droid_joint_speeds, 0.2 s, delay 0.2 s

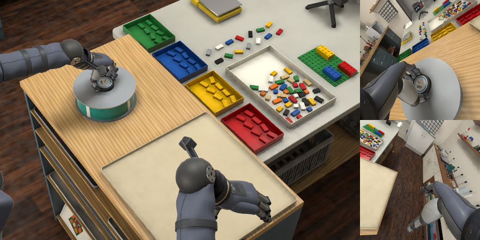R joints 102 13 -74 83 -115 96 -115, 596 4 1167, 0 0 -100, 100 0 0, 96, tips 15 -12 123, 21 106 124, 4 106 125, -13 107 122, -28 104 102. L joints 54 94 -66 77 78 -45 26, 451 713 940, 0 2 -100, -82 -57 -1, 53, tips 15 -15 124, 22 -83 125, 4 -84 125, -12 -76 122, -28 -84 109. Torso joints 681. Camera 250 -602 2218, 22 63 -74, 95 -30 3

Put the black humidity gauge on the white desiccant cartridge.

[0.00, 0.00, 0.00, 0.00, 0.00, 0.00, 0.00, 0.00, 0.000, 0.000, 0.000, 0.000, 0.000, 0.000, 0.000, 0.000, 0.000, 0.000, 0.000, 0.000, 0.000, 0.000, 0.000, 0.00, 0.00, 0.00, 0.00, 0.00, 0.00, 0.00, 0.36, 0.000, 0.018, 0.001, 0.001, -0.016, 0.000, -0.001, -0.016, 0.001, 0.000, -0.016, 0.000, -0.002, -0.013, 0.000, 0.000]
